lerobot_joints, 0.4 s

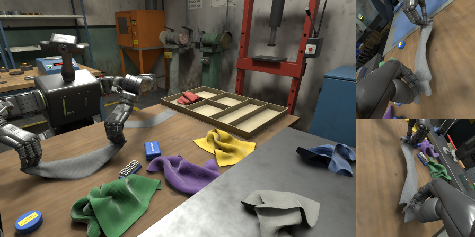R joints 126 72 -85 103 104 -69 -13, 558 -315 866, 7 -2 -100, 72 69 4, 0, tips 17 46 121, 20 59 126, 4 54 124, -12 51 122, -28 53 109. L joints 120 14 -82 64 111 -66 -31, 648 -49 867, 8 -4 -100, -19 98 -5, 0, tips 15 -46 121, 19 -59 126, 4 -55 124, -12 -52 122, -28 -53 109. Torso joints 79. Base. Camera 1303 -380 1272, -64 65 -42, 72 70 -2
{"right_j1.pos": 126.0, "right_j2.pos": 72.2, "right_j3.pos": -85.3, "right_j4.pos": 102.7, "right_j5.pos": 104.1, "right_j6.pos": -68.6, "right_j7.pos": -13.2, "right_grip.pos": 0, "right_thumb_x.pos": 17.3, "right_thumb_y.pos": 45.9, "right_thumb_z.pos": 120.8, "right_index_x.pos": 19.6, "right_index_y.pos": 58.8, "right_index_z.pos": 125.8, "right_middle_x.pos": 4.1, "right_middle_y.pos": 54.0, "right_middle_z.pos": 123.7, "right_ring_x.pos": -12.4, "right_ring_y.pos": 51.3, "right_ring_z.pos": 122.0, "right_little_x.pos": -28.0, "right_little_y.pos": 53.1, "right_little_z.pos": 109.4, "left_j1.pos": 120.4, "left_j2.pos": 13.7, "left_j3.pos": -82.5, "left_j4.pos": 63.7, "left_j5.pos": 110.6, "left_j6.pos": -66.3, "left_j7.pos": -31.0, "left_grip.pos": 0, "left_thumb_x.pos": 15.3, "left_thumb_y.pos": -45.9, "left_thumb_z.pos": 121.2, "left_index_x.pos": 19.0, "left_index_y.pos": -59.1, "left_index_z.pos": 126.1, "left_middle_x.pos": 4.0, "left_middle_y.pos": -55.2, "left_middle_z.pos": 124.2, "left_ring_x.pos": -12.2, "left_ring_y.pos": -51.5, "left_ring_z.pos": 122.1, "left_little_x.pos": -28.0, "left_little_y.pos": -53.4, "left_little_z.pos": 109.2, "t1.pos": 79.5, "forward.pos": 0.0, "left.pos": 0.0, "turn_left.pos": 0.0}

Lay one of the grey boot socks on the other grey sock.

{"right_j1.pos": 129.2, "right_j2.pos": 68.8, "right_j3.pos": -83.1, "right_j4.pos": 108.7, "right_j5.pos": 100.2, "right_j6.pos": -70.6, "right_j7.pos": -2.7, "right_grip.pos": 0, "right_thumb_x.pos": 19.0, "right_thumb_y.pos": 65.0, "right_thumb_z.pos": 110.8, "right_index_x.pos": 19.6, "right_index_y.pos": 40.2, "right_index_z.pos": 118.3, "right_middle_x.pos": 4.2, "right_middle_y.pos": 49.3, "right_middle_z.pos": 121.3, "right_ring_x.pos": -12.4, "right_ring_y.pos": 51.8, "right_ring_z.pos": 122.0, "right_little_x.pos": -27.9, "right_little_y.pos": 52.9, "right_little_z.pos": 109.4, "left_j1.pos": 122.4, "left_j2.pos": 21.7, "left_j3.pos": -80.7, "left_j4.pos": 71.3, "left_j5.pos": 111.1, "left_j6.pos": -68.0, "left_j7.pos": -31.1, "left_grip.pos": 0, "left_thumb_x.pos": 19.2, "left_thumb_y.pos": -66.2, "left_thumb_z.pos": 110.9, "left_index_x.pos": 19.5, "left_index_y.pos": -39.1, "left_index_z.pos": 118.1, "left_middle_x.pos": 4.6, "left_middle_y.pos": -48.9, "left_middle_z.pos": 121.1, "left_ring_x.pos": -12.1, "left_ring_y.pos": -51.3, "left_ring_z.pos": 122.0, "left_little_x.pos": -27.9, "left_little_y.pos": -53.4, "left_little_z.pos": 109.2, "t1.pos": 79.5, "forward.pos": 0.0, "left.pos": 0.0, "turn_left.pos": 0.0}
